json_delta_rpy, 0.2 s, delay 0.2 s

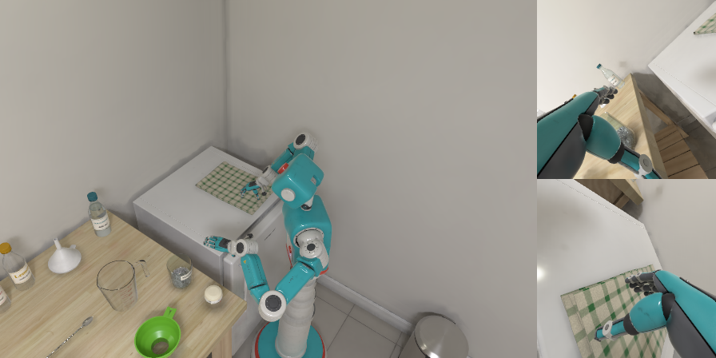R 177 -347 67, 2 -1 -100, 95 -32 2, 63, tips 10 -6 82, 13 67 83, 2 68 82, -8 68 80, -18 67 68. L 340 4 168, 18 -32 -93, -77 54 -33, 63, tips 10 25 69, 14 -87 70, 3 -88 71, -9 -88 69, -21 -84 54. Camera 400 939 1322, -17 -73 -66, -98 18 5

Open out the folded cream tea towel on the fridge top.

{"left": {"position": {"x": -8.0, "y": -23.8, "z": -8.3}, "rotation": {"roll": 4.5, "pitch": -0.2, "yaw": -5.8}}}
